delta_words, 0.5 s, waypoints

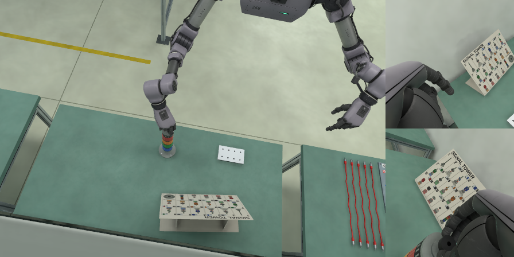R -2 1121 506, 1 100 0, 52 -1 -85, 18, tips 15 30 124, 22 63 125, 5 63 125, -12 43 56, -28 41 51. L 671 898 462, -22 97 12, 38 -3 93, 48, tips 15 -3 124, 24 -90 126, 5 -43 74, -11 -40 66, -27 -38 59. Base. Camera 1452, 9 91 41, 99 -10 0

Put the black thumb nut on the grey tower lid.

R down 7 away 1 close 15t501511497i499494498m500493497r500500500l500500500 L right 0 open 1t500500500i500500500m500500500r500500499l500500500 B500500500
